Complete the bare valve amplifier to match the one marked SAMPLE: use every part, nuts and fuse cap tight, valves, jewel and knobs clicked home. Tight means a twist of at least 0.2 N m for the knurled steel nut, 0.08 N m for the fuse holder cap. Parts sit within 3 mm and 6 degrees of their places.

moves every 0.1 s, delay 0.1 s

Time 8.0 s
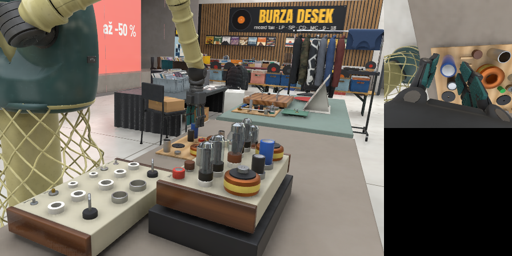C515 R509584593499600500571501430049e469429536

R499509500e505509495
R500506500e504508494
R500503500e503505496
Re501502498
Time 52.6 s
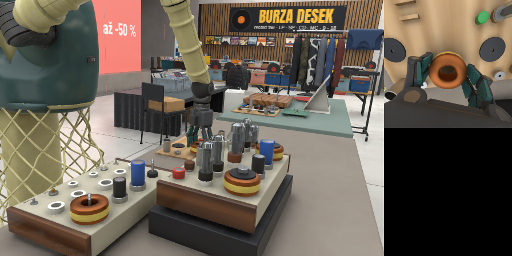C515 R513592534500600500565500424075e465433491

R490464476500492500500e476479466
R486468465500489500500
R483474456500486500500
R482478453500485501500
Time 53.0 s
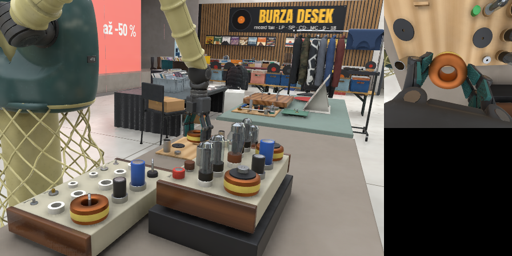C515 R509578524500600500573500432075e454423478

R482480452500485501500e465494450
R482481452500484500500e463496452
R481481451500484500500e460497453
R481481450500484500500e458498455
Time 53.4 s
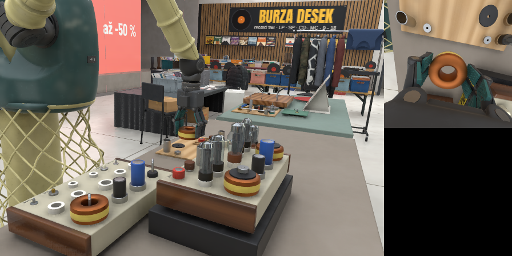C515 R501570504500600500587500451075e439419458

R481482451500485500500e457500458
R481482451499485500500e455501460
R481481451499484500500e454503462
R482480451500484500500e452504464
